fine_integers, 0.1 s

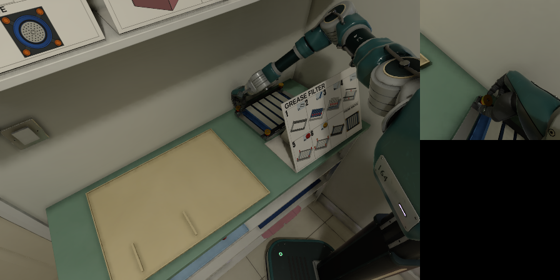R 363 -621 908, 0 0 -100, 70 -72 0, 14, tips 16 27 125, 15 66 126, 7 45 69, -10 42 63, -21 40 56. Base. Camera 416 225 1649, 8 -65 -76, -100 -4 -7
36266,-62084,90761,-29080,-11809,14,1351,1615,2664,12527,1498,6577,12600,685,4454,6891,-996,4169,6251,-2083,4045,5581,0,0,0

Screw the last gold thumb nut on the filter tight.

36277,-62069,90786,-29082,-11793,12,1726,1015,2464,12527,1998,6777,12600,683,4452,6812,-997,4169,6264,-2068,4045,5584,4,13,1
